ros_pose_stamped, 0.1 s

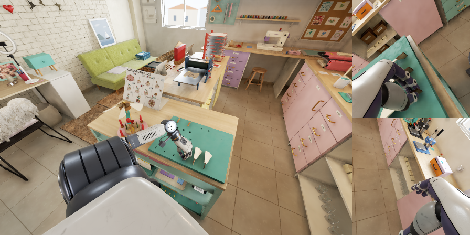R 514 -137 423, 0 0 -100, 96 -29 0, 96, tips 15 -12 123, 21 106 124, 4 106 125, -13 107 122, -28 104 102. L 394 352 42, -3 -2 -100, -42 91 -1, 0, tips 15 -39 124, 24 -53 126, 6 -53 125, -10 -40 62, -21 -39 56. Head 51 42. Camera 103 65 720, 47 58 -67, 77 -63 0
right_pose: {position: {x: 0.5142, y: -0.1368, z: 0.4226}, orientation: {x: 0.805, y: 0.594, z: 0.001, w: 0.001}}
right_gripper: {position: 0.0960}
right_thumb: {thumb_x: 0.0150, thumb_y: -0.0119, thumb_z: 0.1231}
right_index: {index_x: 0.0211, index_y: 0.1056, index_z: 0.1242}
right_middle: {middle_x: 0.0040, middle_y: 0.1062, middle_z: 0.1253}
right_ring: {ring_x: -0.0125, ring_y: 0.1067, ring_z: 0.1216}
right_little: {little_x: -0.0281, little_y: 0.1044, little_z: 0.1022}
left_pose: {position: {x: 0.3944, y: 0.3516, z: 0.0415}, orientation: {x: 0.217, y: -0.976, z: 0.008, w: 0.015}}
left_gripper: {position: 0.0000}
left_thumb: {thumb_x: 0.0152, thumb_y: -0.0393, thumb_z: 0.1240}
left_index: {index_x: 0.0239, index_y: -0.0531, index_z: 0.1257}
left_middle: {middle_x: 0.0057, middle_y: -0.0530, middle_z: 0.1254}
left_ring: {ring_x: -0.0098, ring_y: -0.0400, ring_z: 0.0618}
left_little: {little_x: -0.0207, little_y: -0.0392, little_z: 0.0557}
head: {pan: 0.886, tilt: 0.733}

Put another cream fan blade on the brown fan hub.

right_pose: {position: {x: 0.5142, y: -0.1367, z: 0.4226}, orientation: {x: 0.805, y: 0.594, z: 0.001, w: 0.001}}
left_pose: {position: {x: 0.3946, y: 0.3534, z: 0.0618}, orientation: {x: 0.217, y: -0.976, z: 0.007, w: 0.015}}
left_thumb: {thumb_x: 0.0171, thumb_y: -0.0579, thumb_z: 0.1165}
left_index: {index_x: 0.0214, index_y: -0.0425, index_z: 0.1217}
left_middle: {middle_x: 0.0052, middle_y: -0.0437, middle_z: 0.1207}
left_ring: {ring_x: -0.0098, ring_y: -0.0401, ring_z: 0.0597}
left_little: {little_x: -0.0207, little_y: -0.0391, little_z: 0.0537}
